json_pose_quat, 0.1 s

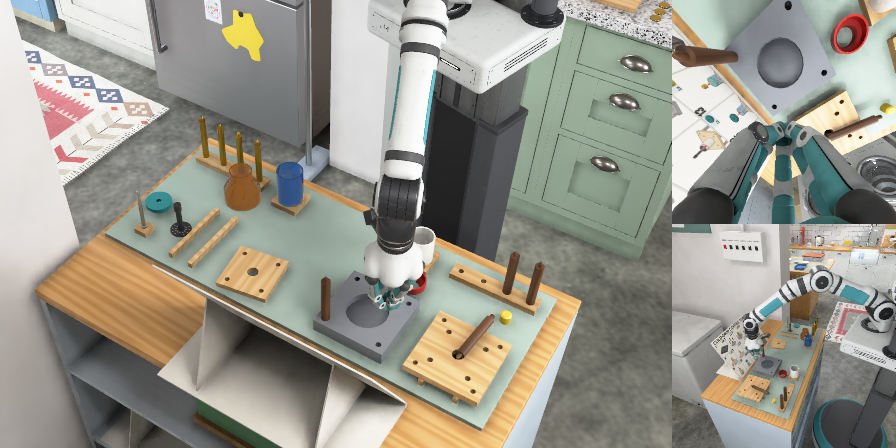R 599 391 154, -1 0 -100, -24 97 0, 0, tips 0 -8 147, 6 -1 148, 5 8 151, -4 3 150, -9 -5 150. Base. Camera 1360 1018 1333, -50 -50 -71, -72 69 2
{"arm": {"position": [0.599, 0.391, 0.154], "rotation": [0.003, 0.123, -0.992, 0.002], "gripper": 0.000, "thumb": [0.000, -0.008, 0.147], "index": [0.006, -0.001, 0.148], "middle": [0.005, 0.008, 0.151], "ring": [-0.004, 0.003, 0.150], "little": [-0.009, -0.005, 0.150]}, "base": [0.000, 0.000, 0.000]}

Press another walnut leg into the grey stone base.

{"arm": {"position": [0.619, 0.390, 0.143], "rotation": [0.000, 0.123, -0.992, 0.001], "gripper": 0.045, "thumb": [0.000, 0.019, 0.128], "index": [-0.029, 0.009, 0.118], "middle": [-0.022, -0.029, 0.118], "ring": [0.021, -0.029, 0.118], "little": [0.029, 0.009, 0.116]}}
